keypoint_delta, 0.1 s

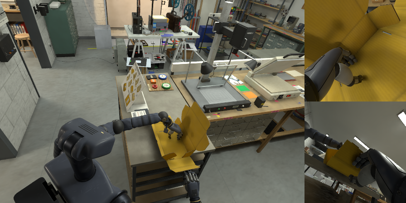R 274 990 524, -23 17 96, -4 -99 17, 30, tips 15 24 124, 21 69 125, 4 70 126, -12 70 122, -27 72 110. L 237 982 794, 0 100 0, -100 0 2, 43, tips 15 -18 125, 21 -77 126, 4 -77 126, -12 -77 122, -27 -79 110. Base. Camera 1860, 5 63 77, 100 -8 0

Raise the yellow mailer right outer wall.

R496493521500505499499496501t500500500i500500500m500501500l500501500 L501506500503500500494501500t501500500i500500499m500501500r500500500l500500500
